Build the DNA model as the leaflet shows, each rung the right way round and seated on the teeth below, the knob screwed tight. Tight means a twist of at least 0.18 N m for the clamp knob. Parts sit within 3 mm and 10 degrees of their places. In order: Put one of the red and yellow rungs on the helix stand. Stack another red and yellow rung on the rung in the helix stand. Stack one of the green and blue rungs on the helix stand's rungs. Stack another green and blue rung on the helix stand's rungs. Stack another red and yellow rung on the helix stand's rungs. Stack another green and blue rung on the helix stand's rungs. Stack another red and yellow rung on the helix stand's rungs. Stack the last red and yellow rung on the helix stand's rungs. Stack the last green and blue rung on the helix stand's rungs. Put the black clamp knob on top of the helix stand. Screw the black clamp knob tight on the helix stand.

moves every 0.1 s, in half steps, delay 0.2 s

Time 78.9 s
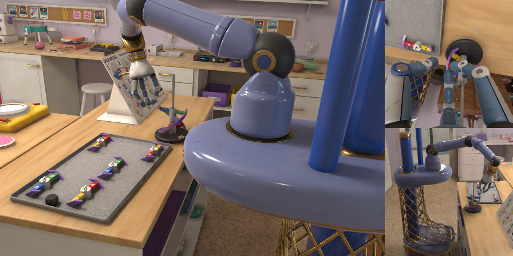C522 R457590524525595481564499577019t500470646i510506646m490506646e464505463

R479514411500538500500
R479514408498538501500
R479512408498536501500e490482434
R478512409500536500500
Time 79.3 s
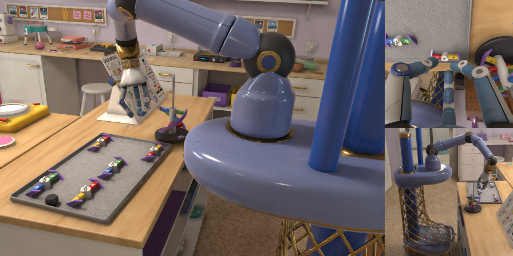C522 R452593504518595475584499555019t500470646i510506646m490506646e461500449

R476514410500538500500
R477516412500538500500
R476518410500538500500e500488436
R478518409500538500500e503490436
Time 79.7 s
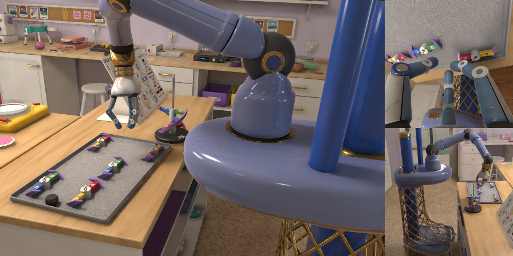C522 R447597483510595472596499529019t500470646i510506646m490506646e460496434

R478516413500538500500e507488436
R478514413498536501500e510488437
R476512410498536501500e513488435
R477512412500538500500
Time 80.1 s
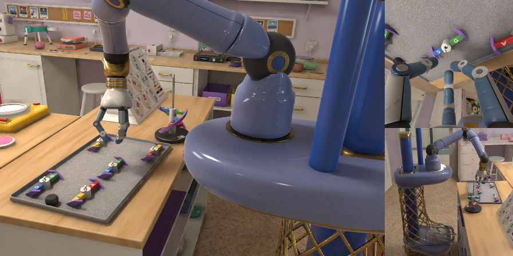C522 R441600463501595470600499500019t500470646i510506646m490506646e462494419

R478514409500538500500
R479524411500530500500
R481538419500524500500e512512445
R488546447500514500500e500526463
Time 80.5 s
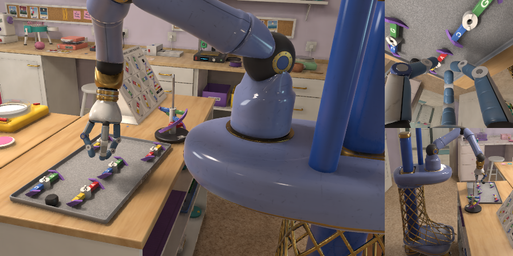C522 R435606441492596472596499471019t500470646i510506646m490506646e466491405

R498546480
R499528498
R500508500
hold
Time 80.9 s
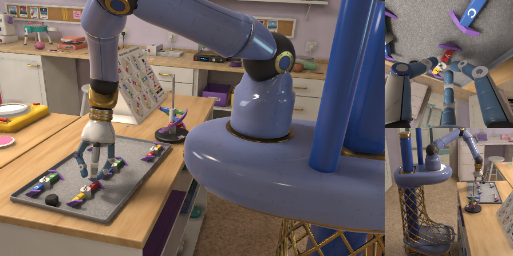C522 R434613437491596472594499467019t500470646i510506646m490506646e465497401

hold
R500516500501500502500
R502532499
R502534499
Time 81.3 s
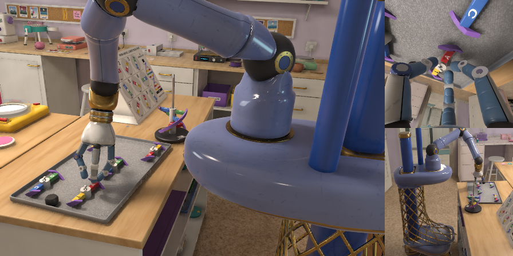C522 R435616436491596472594500467019t500470646i510506646m490506646e464498401

R500526500
R500514500
hold
hold
